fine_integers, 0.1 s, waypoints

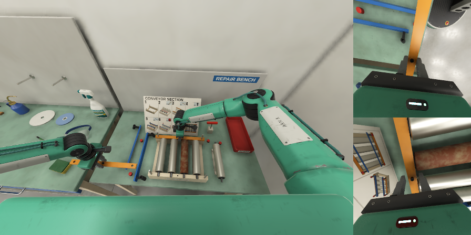R 571 -26 952, 0 0 -100, -100 7 0, 37. L 354 386 1054, 1 -1 -100, -100 7 -1, 24. Base. Camera 134 2 1674, 65 -1 -76, -1 -100 0
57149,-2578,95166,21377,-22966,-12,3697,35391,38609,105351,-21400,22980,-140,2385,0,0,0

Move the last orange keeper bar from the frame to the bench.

57072,-2661,94755,21545,-22938,-67,3697,35387,38566,105365,-21491,22965,-165,49,18,-19,5
